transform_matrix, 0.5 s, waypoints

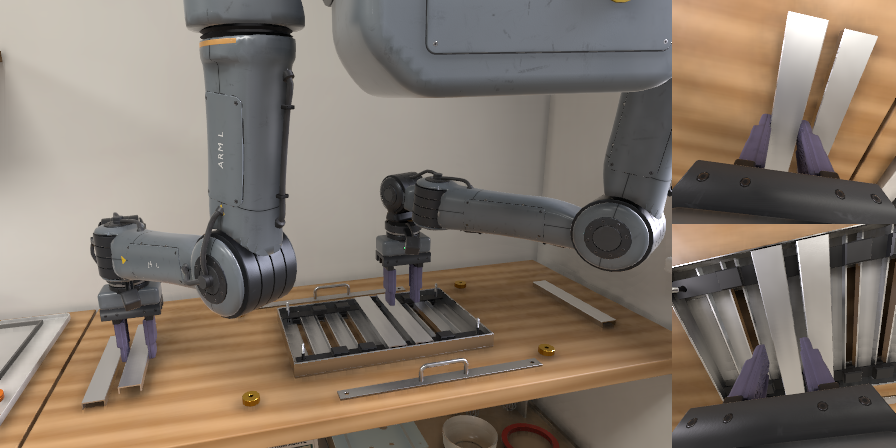R 378 -29 71, 0 0 -100, -5 100 0, 40. L 358 464 30, 0 0 -100, -5 100 0, 33. Base. Camera -473 260 458, 95 -18 -26, -19 -98 -3
right matrix: -0.999 -0.048 0.002 0.378 -0.048 0.999 0.000 -0.029 -0.002 0.000 -1.000 0.071; gripper: 0.040
left matrix: -0.999 -0.046 0.002 0.358 -0.046 0.999 0.002 0.464 -0.002 0.002 -1.000 0.030; gripper: 0.033
base: 0.000 0.000 0.000

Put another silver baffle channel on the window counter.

right matrix: -0.999 -0.048 0.002 0.378 -0.048 0.999 0.002 -0.029 -0.002 0.002 -1.000 0.046
left matrix: -0.999 -0.045 0.001 0.357 -0.045 0.999 0.001 0.463 -0.001 0.001 -1.000 0.019; gripper: 0.024
